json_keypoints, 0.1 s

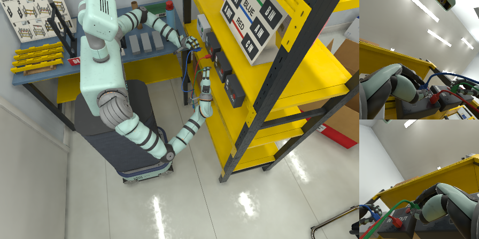R 489 -34 1065, 30 95 11, 6 -14 99, 9, tips 14 31 103, 18 51 105, 4 53 105. L 488 127 1064, 31 -95 -5, 0 5 -100, 9, tips 14 -30 104, 18 -52 105, 3 -52 105. Base. Camera 229 -717 1829, 8 50 -86, 97 -23 -5
{"right": {"points": [452.4, -148.0, 1051.1, 487.9, -32.5, 1050.3, 489.6, -36.5, 1078.9], "thumb": [13.8, 30.7, 103.1], "index": [18.1, 51.2, 104.9], "middle": [4.1, 53.2, 105.1]}, "left": {"points": [451.3, 240.9, 1070.7, 488.1, 127.6, 1050.1, 488.1, 126.1, 1078.8], "thumb": [13.6, -30.3, 103.7], "index": [17.5, -51.6, 105.2], "middle": [3.1, -51.8, 104.8]}, "base": [0.0, 0.0, 0.000]}

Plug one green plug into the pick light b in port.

{"right": {"points": [452.3, -148.0, 1051.2, 488.2, -33.1, 1054.8, 489.3, -35.8, 1074.6], "thumb": [16.5, 45.7, 97.1], "index": [17.2, 39.6, 100.6], "middle": [4.1, 49.6, 103.8]}, "left": {"points": [451.3, 240.8, 1070.8, 488.2, 127.4, 1054.5, 488.2, 126.3, 1074.5], "thumb": [14.3, -45.1, 97.8], "index": [17.6, -41.1, 101.4], "middle": [3.9, -47.7, 103.7]}, "base": [-0.1, 0.2, 0.000]}
